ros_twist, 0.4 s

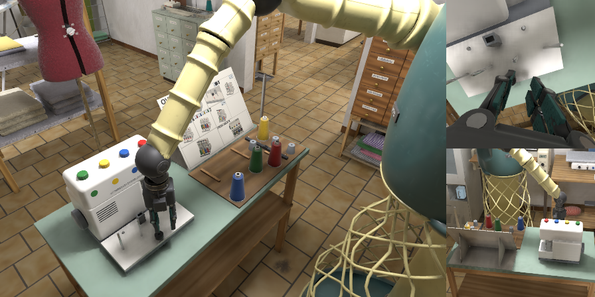R 740 216 93, 0 0 -100, -87 -49 0, 33. Camera 402 705 794, 24 -76 -61, -95 -30 0

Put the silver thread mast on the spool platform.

twist: {linear: {x: -0.127, y: -0.173, z: 0.089}, angular: {x: 0.00, y: 0.00, z: 0.20}}
gripper: {position: 0.033}
